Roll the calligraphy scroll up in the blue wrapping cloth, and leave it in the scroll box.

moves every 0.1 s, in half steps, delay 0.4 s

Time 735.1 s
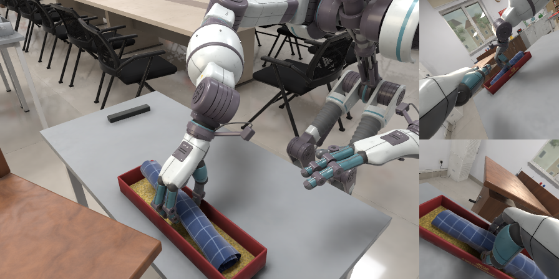C534 R485634384500600500425500434040t522529653i530591655m506588654e515556514 L572619376464593488588538529035t573372592i538323620m506311626e717532410

Rm500508502
Rt499491501
Ri501500500m500508501
Rm500508501
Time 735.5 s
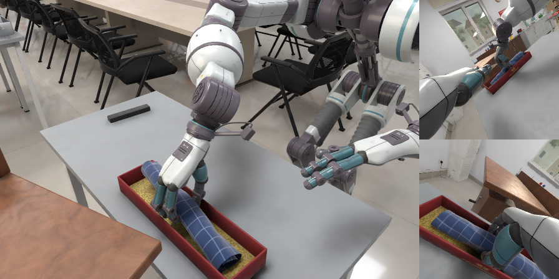C534 R485634383500600500425500434041t522528653i529590655m505588654e515556514 L572619376464593488588538529035t573372592i538323620m506311626e717532410

Rt499490501m500509501
hold
R500500500t499496501i500499500m500504501
R500494500t500503499i500497499m500501500
R500488500t500507499i500494499m500498500
R498484499t500499500i499500500m500499500
R498482499t500497501i500501501
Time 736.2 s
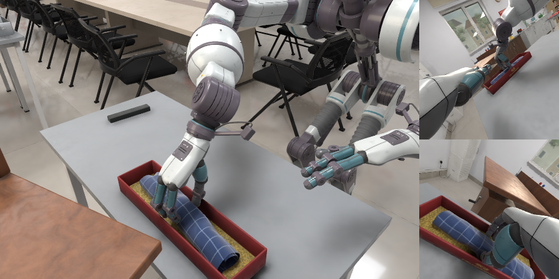C534 R485634384500600500424500434041t522528653i530590655m506589654e515556514 L572619376464593488588538529035t573372592i538323620m506311626e717532410

R501480498
R501478498t500499500
R500478500
R499476502
